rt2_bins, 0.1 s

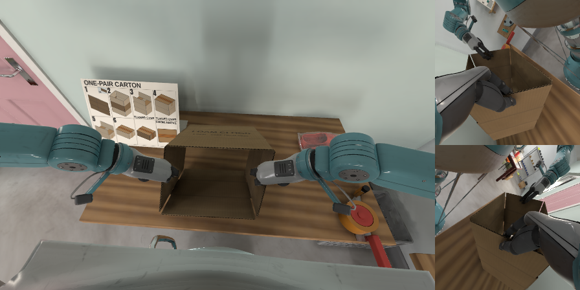R 317 -107 1062, 29 2 -96, -3 100 2, 0, tips 16 40 125, 22 53 125, 2 51 125. L 307 165 1062, 29 2 -96, -2 100 2, 0, tips 16 -39 124, 22 -50 126, 6 -52 126. Base. Head 4 54. Camera 99 5 1516, 59 4 -81, 7 -100 0

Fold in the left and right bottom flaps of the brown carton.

0 134 125 136 127 142 128 255 128 128 128 128 128 128 128 128 128 135 126 136 127 142 127 255 128 128 128 128 128 128 128 128 128 128 128 128 128 128
